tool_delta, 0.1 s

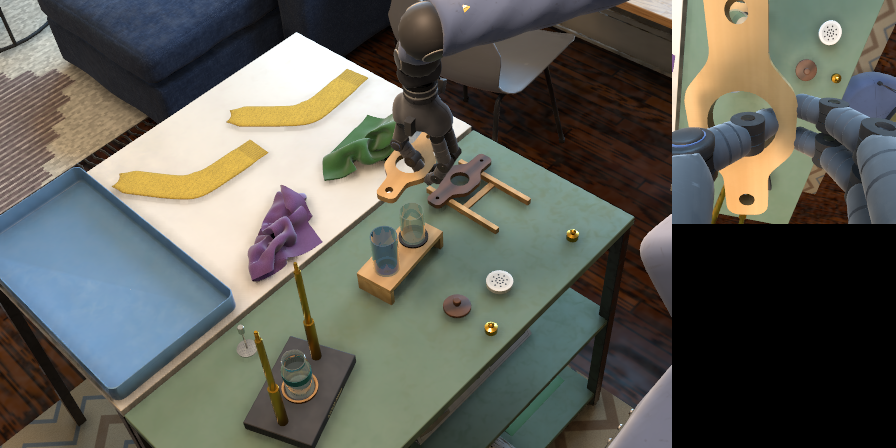R 31 1194 1220, 1 100 0, 84 0 -55, 6, tips 0 -14 176, 15 14 178, -15 15 177. Camera 1576, -8 73 67, 99 11 0

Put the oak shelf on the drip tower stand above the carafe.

R454490497500500497494t500522489i500481492m500483493
